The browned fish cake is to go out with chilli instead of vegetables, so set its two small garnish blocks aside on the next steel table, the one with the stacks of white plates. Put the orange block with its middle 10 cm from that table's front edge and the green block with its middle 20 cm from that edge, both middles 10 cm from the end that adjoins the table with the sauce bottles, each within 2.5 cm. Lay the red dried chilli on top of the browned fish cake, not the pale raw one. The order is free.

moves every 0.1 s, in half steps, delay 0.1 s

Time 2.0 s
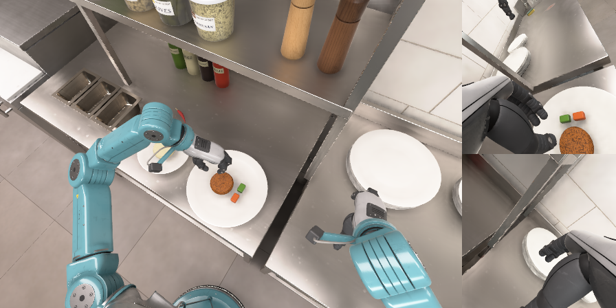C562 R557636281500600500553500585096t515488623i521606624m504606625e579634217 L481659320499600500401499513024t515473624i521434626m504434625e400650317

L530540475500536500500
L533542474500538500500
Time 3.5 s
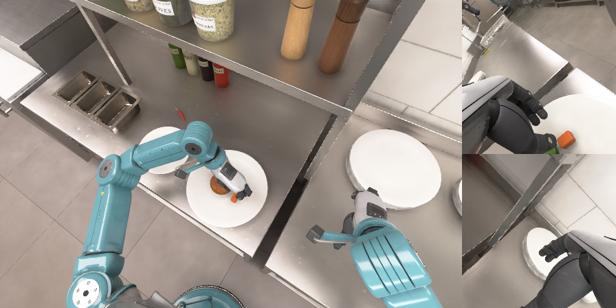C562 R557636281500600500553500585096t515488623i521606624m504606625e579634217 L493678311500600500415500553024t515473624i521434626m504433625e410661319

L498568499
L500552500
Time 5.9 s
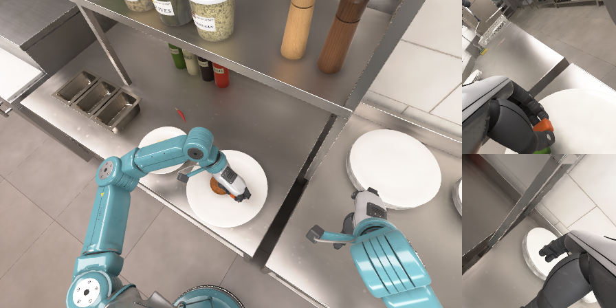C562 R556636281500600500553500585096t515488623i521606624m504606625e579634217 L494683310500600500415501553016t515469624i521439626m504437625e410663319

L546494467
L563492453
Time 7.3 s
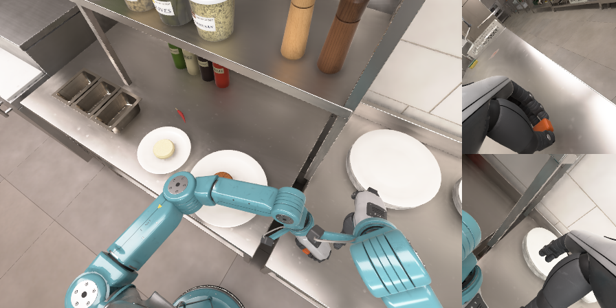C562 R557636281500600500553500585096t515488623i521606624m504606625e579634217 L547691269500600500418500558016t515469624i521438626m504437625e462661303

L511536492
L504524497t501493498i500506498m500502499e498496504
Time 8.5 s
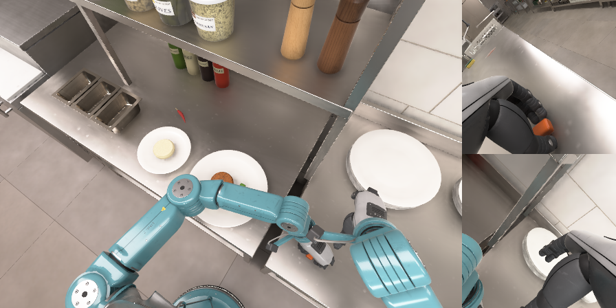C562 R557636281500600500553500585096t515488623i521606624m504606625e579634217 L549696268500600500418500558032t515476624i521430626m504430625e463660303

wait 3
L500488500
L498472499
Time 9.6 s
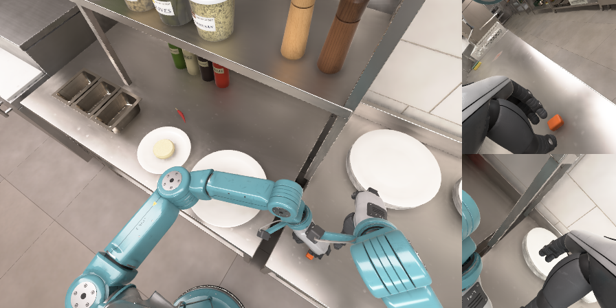C562 R556636281500600500553500585096t515488623i521606624m504606625e579634217 L540680277501600500419501558022t515471624i521435624m504432625e453653309

L426474577499498502500t500503501i500498501m500501501
L425482579499498502500t500498500i500501500m500501500
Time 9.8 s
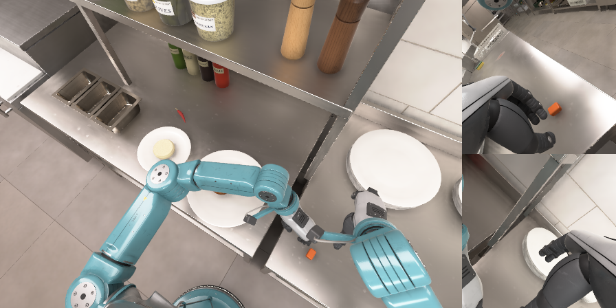C562 R557636281500600500553500585096t515488623i521606624m504606625e579634217 L532676285502600500418501558021t515469624i521435625m504432625e445652313

L425488579500498500500t500504501i500499501m500501500
L424492581500498500500i500499500e427502522
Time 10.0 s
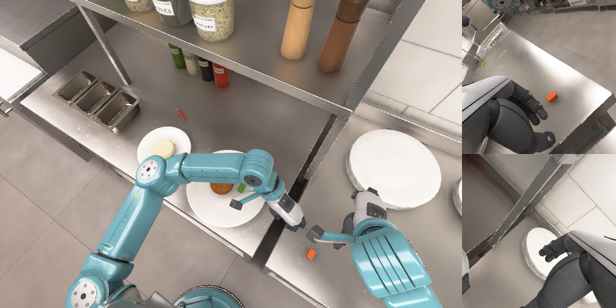C562 R556636281500600500553500585096t515488623i521606624m504606625e579634217 L524674293501600500418501557021t515470624i521435625m504433625e438654316

L424494581501498503500
L425498579501498503500
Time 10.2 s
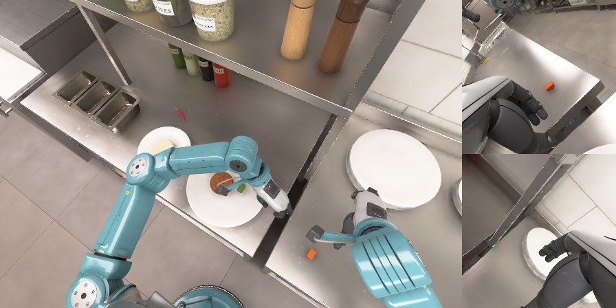C562 R557636281500600500553500585096t515488623i521606624m504606625e579634217 L516674302502600500418502557023t515472624i521434625m504433625e430653318

L430502577499498502500
L436504571499498502500
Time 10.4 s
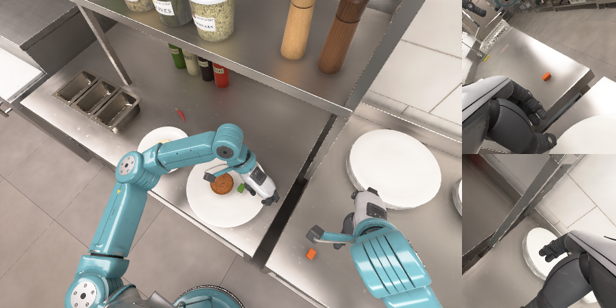C562 R557636281500600500553500585096t515488623i521606624m504606625e579634217 L508673310501600500417501556024t515473625i521434625m504433625e424655319

L454504553501498503500
L471502530
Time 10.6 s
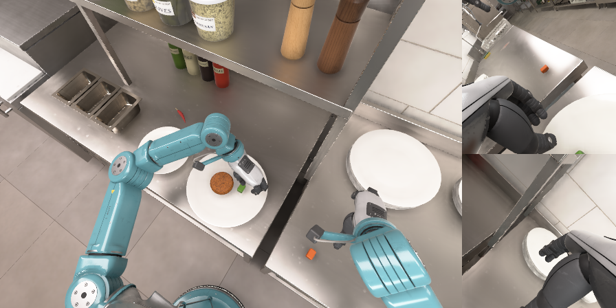C562 R556636281500600500553500585096t515488623i521606624m504606625e579634217 L501674318501600500417501555024t515473625i521434625m504433625e420656319

L488502514
hold
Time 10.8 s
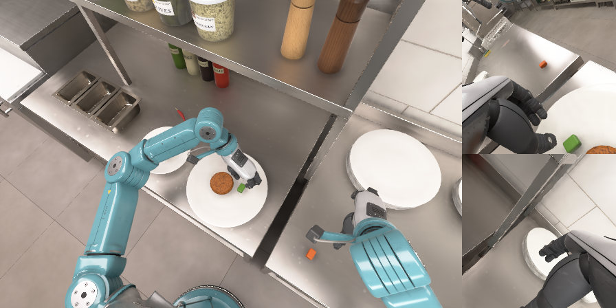C562 R557636281500600500553500585096t515488623i521606624m504606625e579634217 L499674320501600500417500555024t515473625i521434625m504433625e419656319

L500500500
hold
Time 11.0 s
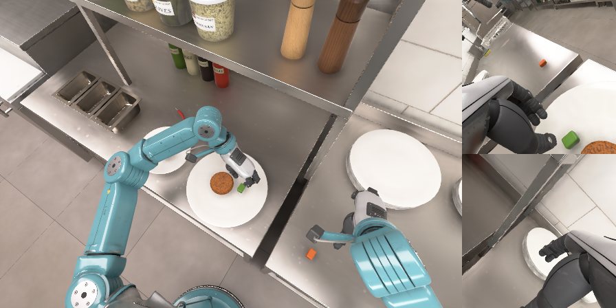C562 R557636281500600500553500585096t515488623i521606624m504606625e579634217 L499674320500600500417500555024t515473625i521434625m504433625e419656319

hold
L501514498500498500500e491502500
L499532497
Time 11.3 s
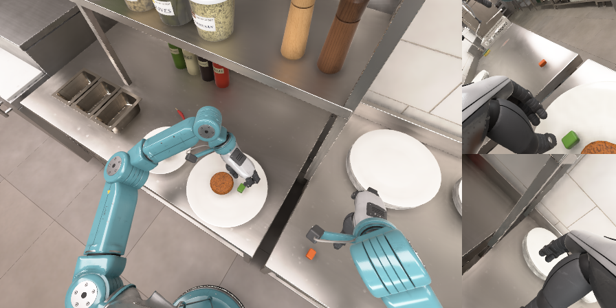C562 R556636281500600500553500585096t515488623i521606624m504606625e579634217 L499674320500600500416500555024t515473625i521434625m504433625e418656319

L496554498500498500500
L498570499500498500500
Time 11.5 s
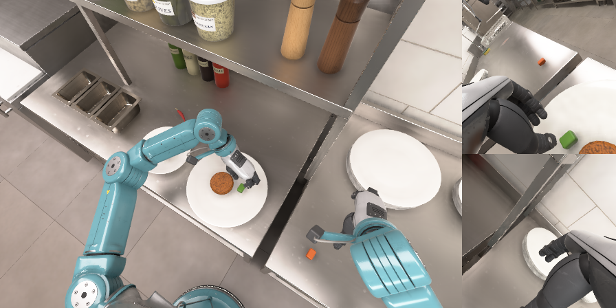C562 R556636281500600500553500585096t515488623i521606624m504606625e579634217 L499679320500600500416500554024t515473625i521434625m504433625e417658319

L500566500
L500550500
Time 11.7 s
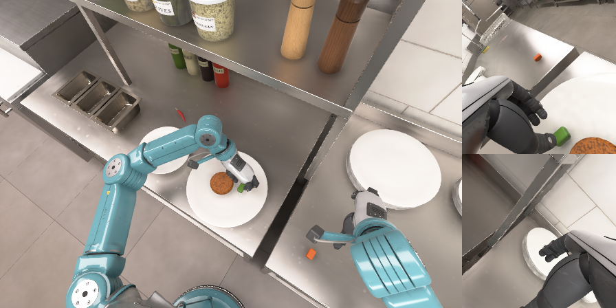C562 R556636281500600500553500585096t515488623i521606624m504606625e579634217 L499686319500600500416500554024t515473625i521434625m504433625e415662319

L500536500
L500528500
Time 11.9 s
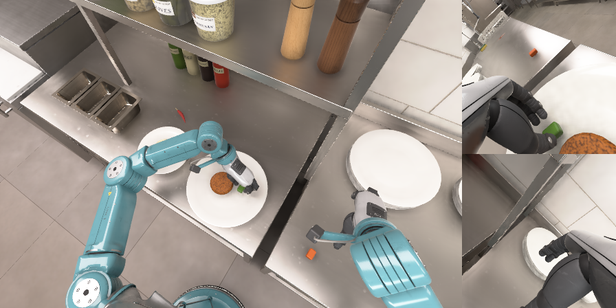C562 R557636281500600500553500585096t515488623i521606624m504606625e579634217 L499691320500600500416500554024t515473625i521434625m504433625e415664319

L500518500
L500506500
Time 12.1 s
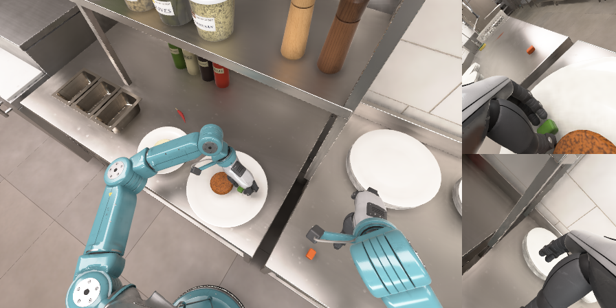C562 R557636281500600500553500585096t515488623i521606624m504606625e579634217 L499694319500600500416500554024t515473625i521434625m504433625e414666319

hold
Lt500496500i500502500m500503500
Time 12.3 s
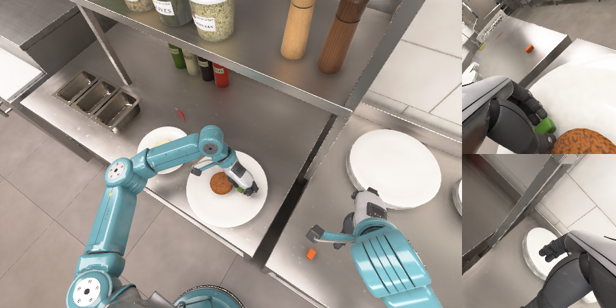C562 R557636281500600500553500585096t515488623i521606624m504606625e579634217 L499694319500600500416500554024t515473625i521434625m504433625e414666319

Lt500494500i500504500m500505500
Lm500505500
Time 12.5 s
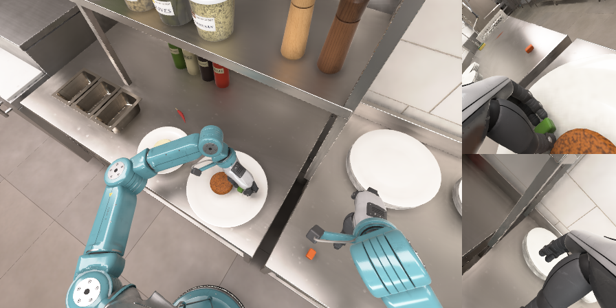C562 R556636281500600500553500585096t515488623i521606624m504606625e579634217 L499694319500600500416500554020t515470625i521435625m504436625e414666319

Lt500496500i500504500m500505500
L500498500t500498499i500501500m500501500
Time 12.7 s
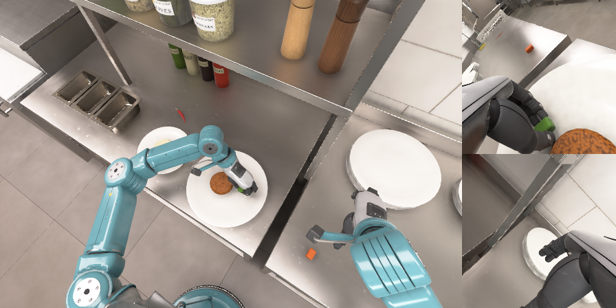C562 R557636281500600500553500585096t515488623i521606624m504606625e579634217 L499694319500600500416500554017t515469625i521436625m504437626e414666319

L500490500t500493498i500502499m500501499
L500480500t501489496i500505498m500502498
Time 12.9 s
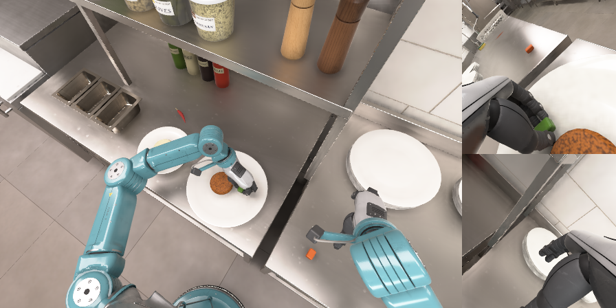C562 R557636281500600500553500585096t515488623i521606624m504606625e579634217 L499693319500600500416500554017t515469625i521436625m504437626e414665319

L500464500t501489497m500503498e504476502
L500452500i500506498m500504498
